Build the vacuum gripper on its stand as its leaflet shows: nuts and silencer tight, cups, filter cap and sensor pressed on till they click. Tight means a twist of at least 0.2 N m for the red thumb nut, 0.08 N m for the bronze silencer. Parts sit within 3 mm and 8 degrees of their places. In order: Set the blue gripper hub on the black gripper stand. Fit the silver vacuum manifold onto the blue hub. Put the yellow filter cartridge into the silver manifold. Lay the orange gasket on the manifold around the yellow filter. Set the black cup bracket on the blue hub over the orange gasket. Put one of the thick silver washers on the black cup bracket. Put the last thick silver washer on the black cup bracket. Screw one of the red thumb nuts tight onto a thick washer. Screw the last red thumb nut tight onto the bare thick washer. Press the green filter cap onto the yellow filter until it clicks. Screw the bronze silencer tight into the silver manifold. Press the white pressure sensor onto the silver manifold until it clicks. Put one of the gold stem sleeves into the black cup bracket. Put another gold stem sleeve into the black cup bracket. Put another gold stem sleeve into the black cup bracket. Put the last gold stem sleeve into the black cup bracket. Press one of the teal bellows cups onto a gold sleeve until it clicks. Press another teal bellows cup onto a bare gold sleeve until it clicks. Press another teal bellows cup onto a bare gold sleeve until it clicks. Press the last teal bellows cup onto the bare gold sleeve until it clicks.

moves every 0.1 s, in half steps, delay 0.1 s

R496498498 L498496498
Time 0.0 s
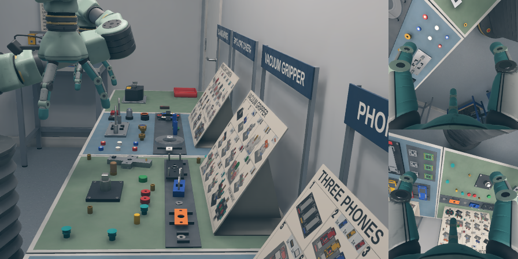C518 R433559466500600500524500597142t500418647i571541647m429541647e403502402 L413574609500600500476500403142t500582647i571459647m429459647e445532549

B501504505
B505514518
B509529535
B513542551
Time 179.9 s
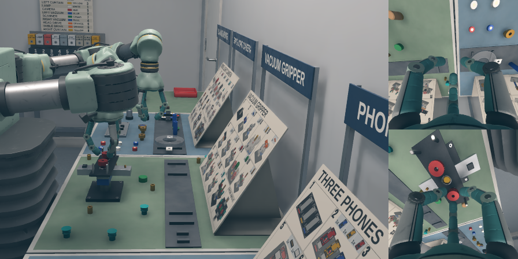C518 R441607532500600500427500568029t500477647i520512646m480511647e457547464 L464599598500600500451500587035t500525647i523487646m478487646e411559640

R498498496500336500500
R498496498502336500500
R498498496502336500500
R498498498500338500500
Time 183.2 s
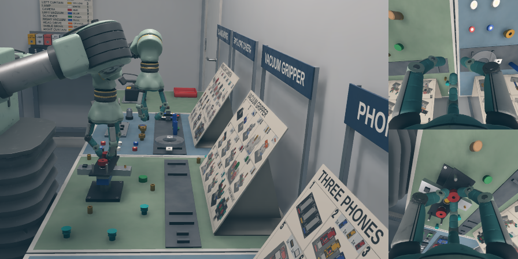C518 R441608532500600500599500484019t500483646i516509646m486510646e453530465 L464599598500600500451500587035t500525647i523487646m478487646e411559640

R496496498500642500500t500520489i475486483m524484483
R496496498500642500500
R498496498500642500500
R498496498500640500500
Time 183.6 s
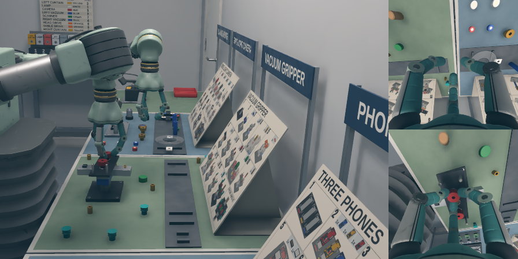C518 R441608532500600500560500420019t500483646i516509646m485509646e454532464 L464599598500600500451500587035t500525647i523487646m478487646e411559640

R498496498500628500500
R498496498500614500500
R498496498500602500500
R498496498500598500500
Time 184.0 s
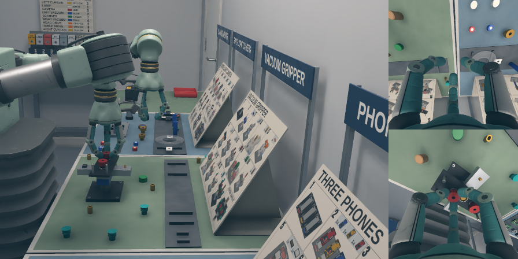C518 R441608532500600500497500400019t500483646i516509646m485509646e454535464 L464599598500600500451500587035t500525647i523487646m478487646e411559640

R496496498500596500500
R496496498500596500500
R496496498500594500500
R496496498498594500500
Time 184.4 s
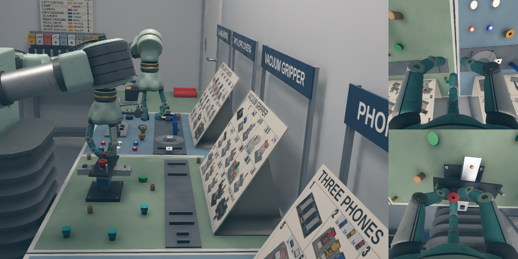C518 R441608532500600500448500415019t500483646i516509646m485509646e455537464 L464599598500600500451500587035t500525647i523487646m478487646e411559640

R498496498500594500500i474487483m524483483
R498496498500596500500e506526500
R498496498500596500500
R498496498500596500500
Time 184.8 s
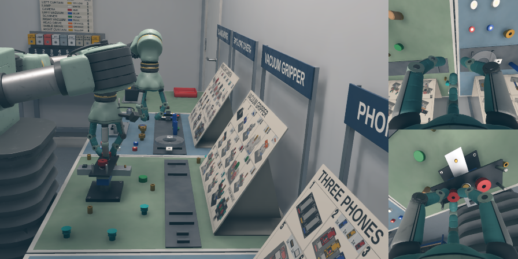C518 R441608532500600500410500456019t500483646i516509646m485509646e456540463 L464599598500600500451500587035t500525647i523487646m478487646e411559640

R496496498500596500500
R496496498500596500500
R496496498500594500500
R496496498500594500500
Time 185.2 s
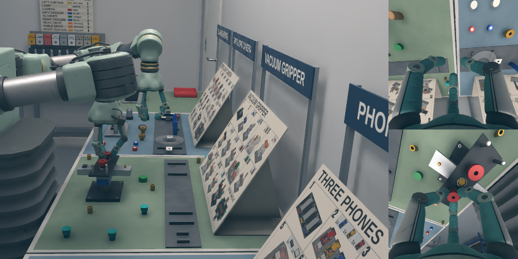C518 R441608532500600500400500500019t500482646i516508646m486510646e456544463 L464599598500600500451500587035t500525647i523487646m478487646e411559640

R498496496498596500500i473490483m521481483
R496496496498594500500
R496496496498578500500
R496496498500558500500
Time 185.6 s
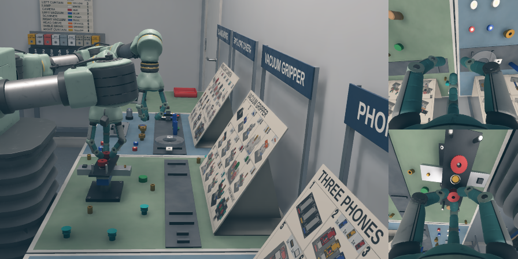C518 R441608532500600500412500548019t500482646i517507646m487510646e457547463 L464599598500600500451500587035t500525647i523487646m478487646e411559640

R496496498500542500500i472491482
R496496498500536500500m520480483
R496496498500534500500
R496496498500534500500i471492482
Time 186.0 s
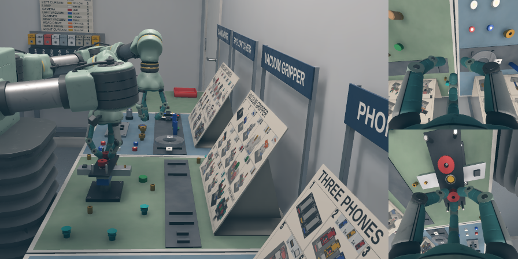C518 R441608532500600500426500567019t500482646i517507646m487510646e457548463 L464599598500600500451500587035t500525647i523487646m478487646e411559640

R498498498500498500500
hold
hold
Rt501520489m520479483
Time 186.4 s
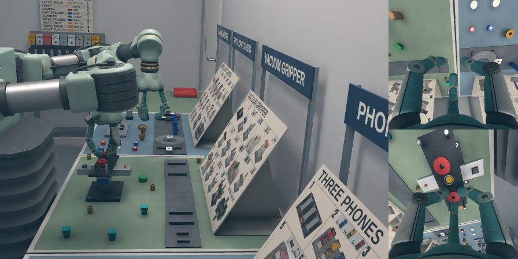C518 R441608532500600500428500569019t500482646i516508646m486509646e457548464 L464599598500600500451500587035t500525647i523487646m478487646e411559640

hold
R498496498500498500500t501517491i478491487m519486487
R498496498500488500500t500507497i491497496m507493496
R496496498500476500500t500499500i501500500m500501500
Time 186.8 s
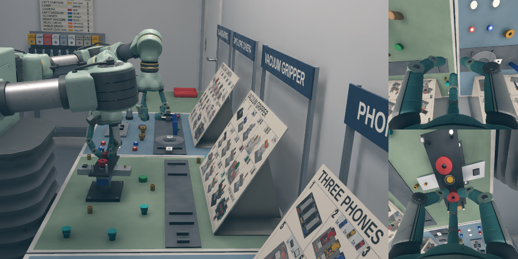C518 R441608532500600500426500568019t500482646i516508646m486509646e457548464 L464599598500600500451500587035t500525647i523487646m478487646e411559640

R496496498500476500500t500498500i501501500m498501500
R496494496t500497500i502501500m498501500 L498498494
R498478496500506500500 L497502478
R500456492502522500500 L497510456500504500500
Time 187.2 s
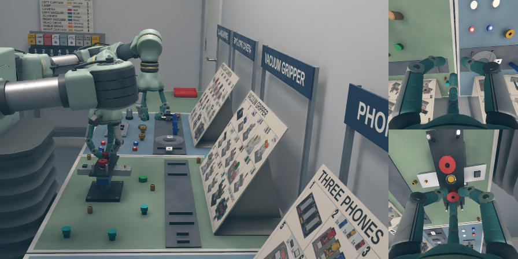C518 R441608532500600500420500560025t500478647i518509646m483511647e457547464 L464599598500600500451500587035t500525647i523487646m478487646e411559640

R502434468502530500500 L497520424500520500500
R502426436502528500500m499501500 L496528398500544500500
R504442398500526500500i500501500m498501500 L497534378500570500500
R505464374500526500500 L494536370500590500500
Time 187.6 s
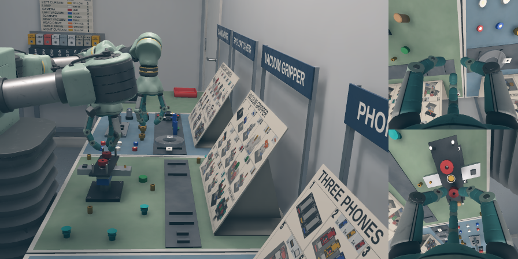C518 R441598525500600501430500571026t500478646i519510646m482511647e456541456 L464603585500600500467500594035t500525647i523487646m478487646e418561634

R506486359500528500500i501501500 L494536370500600500500
R505498355500530500500t500499500i501501500m499500500 L495536376500606500500
R505502353498530500500 L495536378500606500500
R505502353498532500500 L495538378500606500500
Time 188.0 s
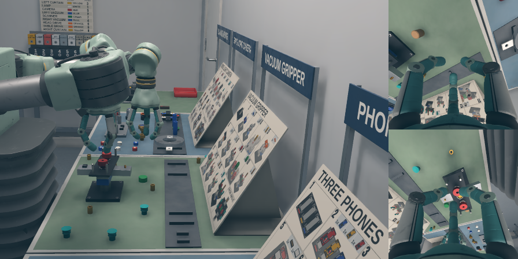C518 R443597503500600501441499581029t500478646i519511646m481512647e453542433 L464609565499600500521500598035t500525647i523487646m478487646e429563624

R505502353498532500500 L495544380498600498500
R505502353500534500500 L495554388498590500500
R505504353500532500500 L495560416498568500500
R505504355500530500500 L497558448500544500500
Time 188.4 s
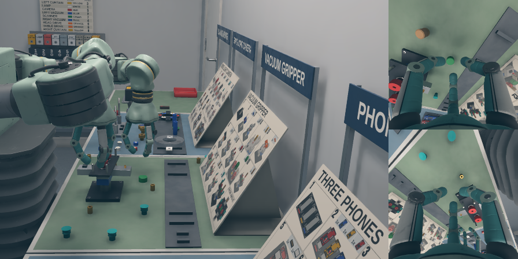C518 R444597483501600501455500589029t500477646i520511646m481512647e444544410 L463616549500600500562500578035t500525647i523487646m478487646e437566612

R506504357498526500500 L497544476
R504502366498522500500
R503500386498516500500
R503500410498510500500
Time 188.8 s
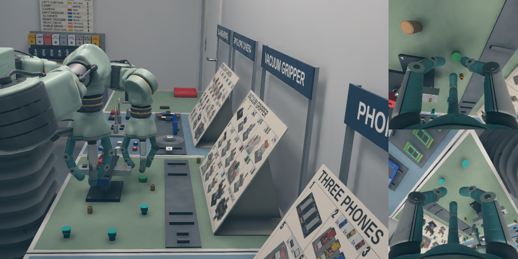C518 R445598461501600501468499595029t500477646i520511646m481512647e429546390 L463623544500600501572500569035t500525647i523487646m478487646e439569610

R501500444
hold
R500498492500502500500
hold
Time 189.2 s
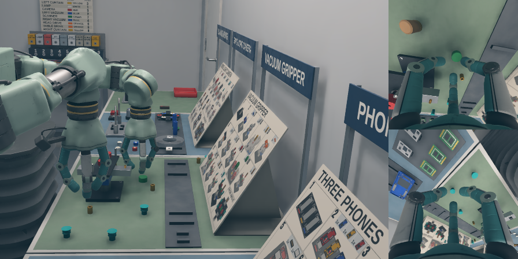C518 R445599451500600500470500596029t500477646i520511646m481512647e423547385 L463623544500600500572500569035t500525647i523487646m478487646e439569610

hold
hold
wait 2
R498496504 L498498504
hold
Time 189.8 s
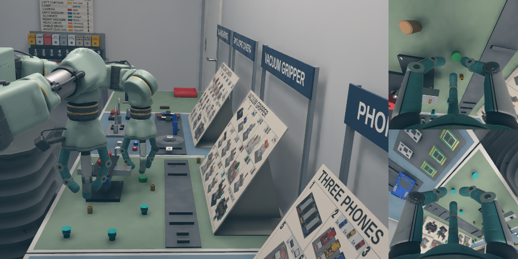C518 R446599451500600501471499596029t500477646i520511646m481512647e423547385 L463623545500600500572500569035t500525647i523487646m478487646e439569610

hold
R496496504
hold
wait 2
Lt500510499i496503500m504502500
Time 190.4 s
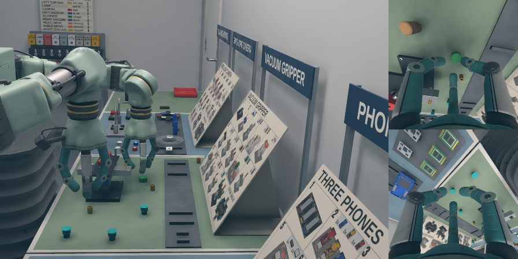C518 R445598452500600501471499596029t500477646i520511646m481512647e423547385 L463623545500600500572500569036t500526647i523487646m478487646e438569610

hold
Lt500508500
Li498501500
hold
hold
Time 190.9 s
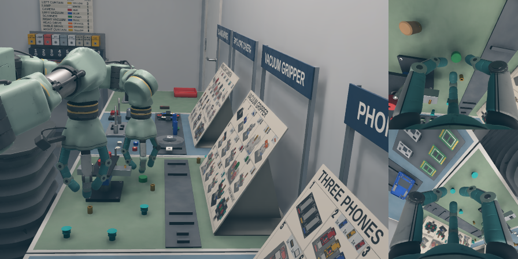C518 R445598452500600501471499596029t500477646i520511646m481512647e423547385 L463623545500600500572500569036t500536647i518490647m481489646e438569610

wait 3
L498510502
L498524502498502498500
L498536502
L498540502
L498536500
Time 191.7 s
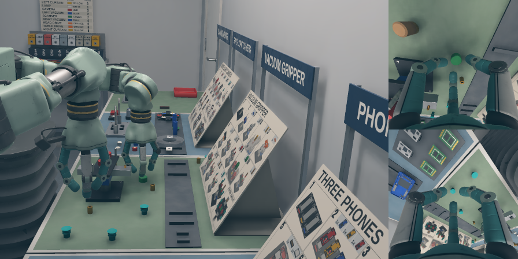C518 R445598452500600501471499596029t500477646i520511646m481512647e423547385 L463628545500600500573500568036t500536647i518490647m481489646e438572611

L498528500
L498516500
L498508500
hold
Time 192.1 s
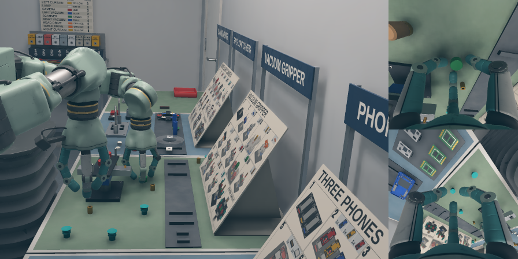C518 R445598452500600501471499596029t500477646i520511646m481512647e423547385 L463631545500600500573500569036t500536647i518490647m481489646e437575610

hold
hold
Lt500490500i493504500m507504500
Lt500489500
hold
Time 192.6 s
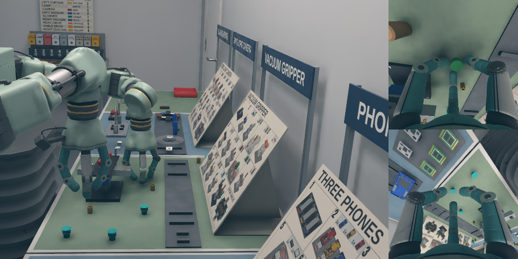C518 R445598452500600501471499596029t500477646i520511646m481512647e423547385 L463632545500600500573500569023t500527647i513492647m486492647e437575610

hold
Lt500496499i497501499m503502499
Lt500495498i496502498m505502499
Lt500493498i495503498m506503499
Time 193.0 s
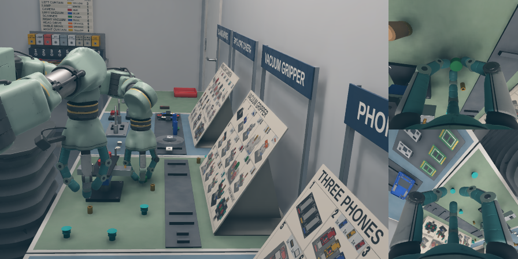C518 R445598452500600501471499596029t500477646i520511646m481512647e423547385 L463631545500600500573500569021t500526647i513492647m487492647e437575610

Lt500493498i494504498m507504498
Lt500492497i494505497m508505496
Li493506496m508506495
hold
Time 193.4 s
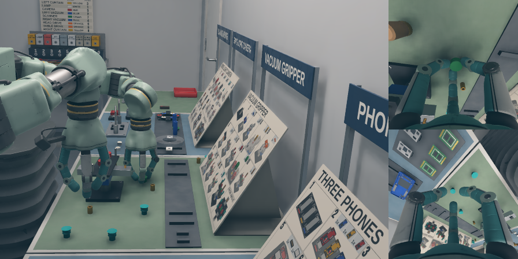C518 R445598452500600501471499596029t500477646i520511646m481512647e423547385 L463631545500600499573500569020t500525647i513493647m488492647e437575610

L498498502
hold
hold
L498474502
L498446500500504500500
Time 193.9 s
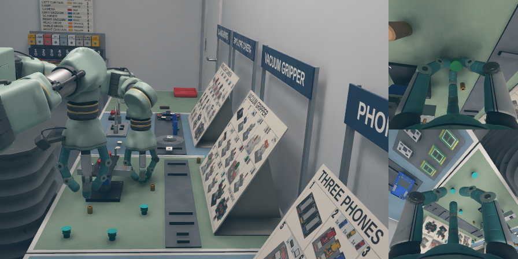C518 R445598452500600501471499596029t500477646i520511646m481512647e423547385 L463631545500600500573500569020t500525647i513493647m488493647e437574611

L496408500500514500500
L492382496500526500500
L477368483500540500500
L460368466500550500500
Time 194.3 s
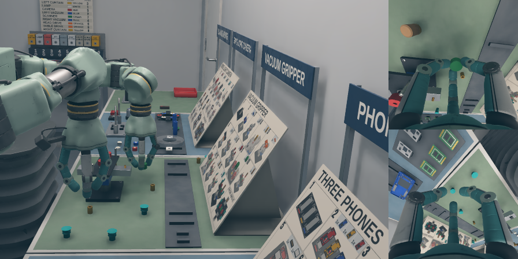C518 R445598452500600501471499596029t500477646i520511646m481512647e423547385 L462613544501600499582500558020t500525647i513493647m488493647e439563610

L437384446500558500500
L418402431500562500500
L403424420500562502500
L397446418500560502500e531470422
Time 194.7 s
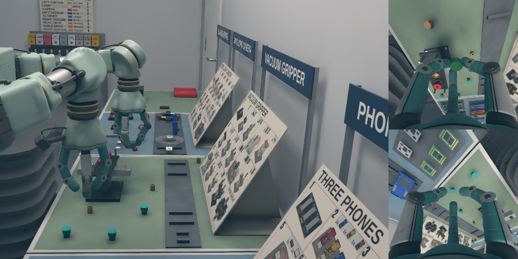C518 R445598452500600501471499596029t500477646i520511646m481512647e423547385 L452599535501600499595500533020t500525647i513493647m488493647e442551604

L412494427500554502500
L431542446500546500500
L458568468500532500500
L479568487
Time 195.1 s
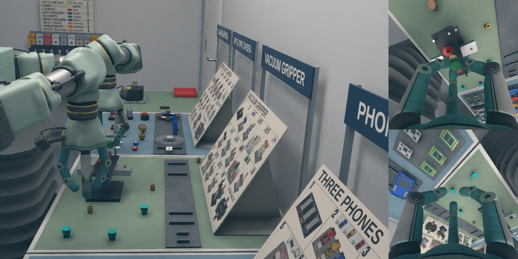C518 R445598452500600501471499596029t500477646i520511646m481512647e423547385 L440602525500600500600500507020t500525647i513493647m488493647e446553594

L492544496498508500500
R498496502
hold
hold
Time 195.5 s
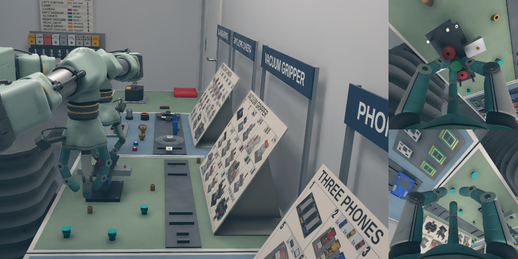C518 R446598452500600501471499596029t500477646i520511646m481512647e423547385 L439607524500600499600500503020t500525647i513493647m488493647e446557593

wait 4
L496498502
hold
hold
hold
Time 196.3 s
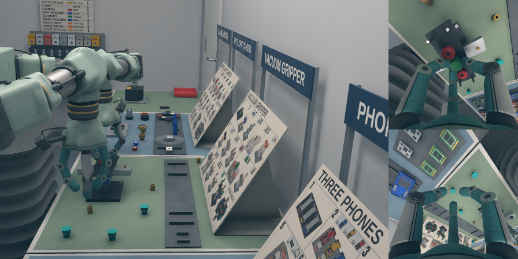C518 R446598452500600501471499596029t500477646i520511646m481512647e423547385 L439608524500600499600500503020t500525647i513493647m488493647e446557594

hold
L498502500
L498506500502500502500
L498510500
L496512500
L496512502
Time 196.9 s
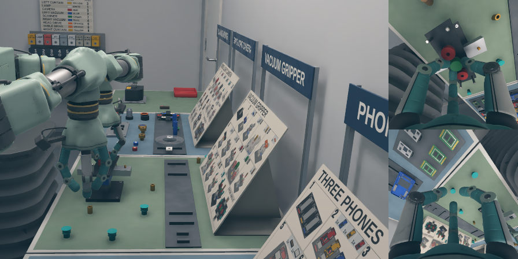C518 R446598452500600501471499596029t500477646i520511646m481512647e423547385 L439609524499600500600501503020t500525647i513493647m488493647e447558593

hold
hold
hold
Lt500514500i505497500m495497500
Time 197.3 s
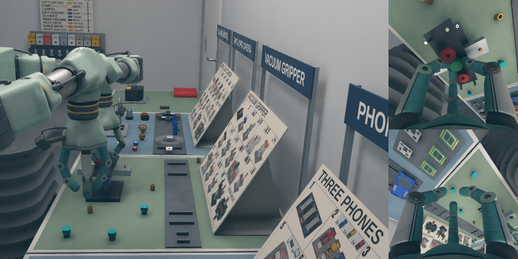C518 R446598452500600501471499596029t500477646i520511646m481512647e423547385 L439610524499600500600501503020t500525647i512493647m488493647e447559593

Lt500515499i508495500m492495500
Lt500514498i508495500m492495500
Lt500506499i504498500m496498500
Lt500499501i499500500m501501500
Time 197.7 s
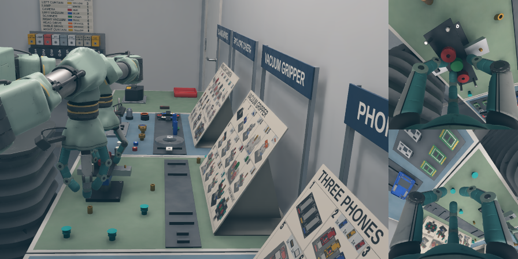C518 R446598452500600501471499596029t500477646i520511646m481512647e423547385 L439610524499600500600501503041t500541645i520489647m481489647e447559593

Lt500496501i497501500
Lt500496501i497501500
Lt500497500i498501500
hold
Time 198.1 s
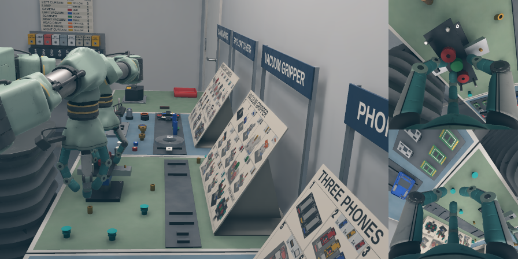C518 R446598452500600501471499596029t500477646i520511646m481512647e423547385 L439610524499600500600501503035t500536646i517490647m483490647e447559593

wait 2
L498492500
L498488500
L498484500
L498482502
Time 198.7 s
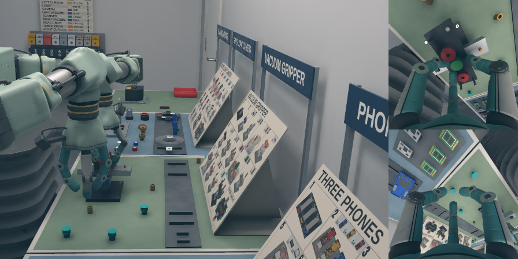C518 R446598452500600501471499596029t500477646i520511646m481512647e423547385 L439609524499600500600501503034t500536646i516490647m483490647e447558593

L498482502
L494484502
L490488503
L486492503
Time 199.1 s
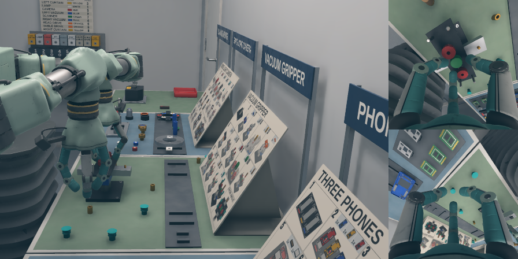C518 R446598452500600501471499596029t500477646i520511646m481512647e423547385 L439607524499600500600501503034t500536646i516490647m483490647e447557593

L484492501
L482494501
L482494501
L482496501
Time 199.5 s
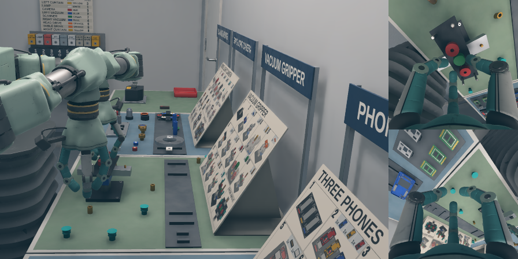C518 R446598452500600501471499596029t500477646i520511646m481512647e423547385 L437606524499600500600501503034t500536646i516490647m483490647e447557592

L482496501
L482498501
L480498503
L480500503
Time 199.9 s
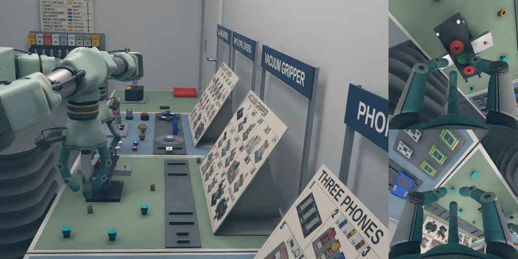C518 R446598452500600501471499596029t500477646i520511646m481512647e423547385 L434606524499600500600501503034t500536646i516490647m483490647e447557592

L482502503
L484504501
L490508501
L494510500
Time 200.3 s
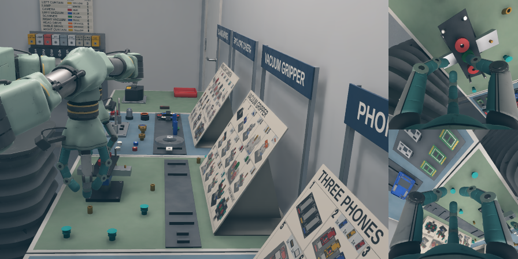C518 R446598452500600501471499596029t500477646i520511646m481512647e423547385 L432607524499600500600501503034t500536646i516490647m483490647e447558591

L496512502
L496512502t500500501
hold
L498498502t500500502
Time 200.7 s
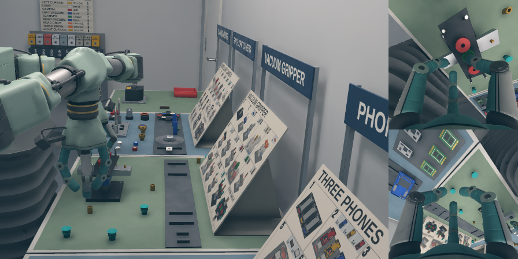C518 R445598452500600501471499596029t500477646i520511646m481512647e423547385 L432607524501600500600499503033t500535646i516490647m483490647e447558591

hold
Lt500501503
L498500502500500502500t500501502
Lt500502501
